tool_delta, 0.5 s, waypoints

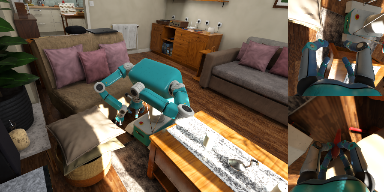R -200 1059 1171, -30 94 14, -76 -32 57, 15, tips 0 -14 121, 14 0 122, 0 14 122, -14 0 122. L -15 645 838, -2 96 26, -11 -26 96, 55, tips 0 34 124, 34 0 123, 0 -34 124, -34 0 123. Base. Camera 1271, 3 52 85, 100 -6 0

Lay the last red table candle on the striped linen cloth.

R512488384551494459485t499520487i473496482m497476484r529496479 L515537524478507440501i500500500m500500500r500500500 B500500500
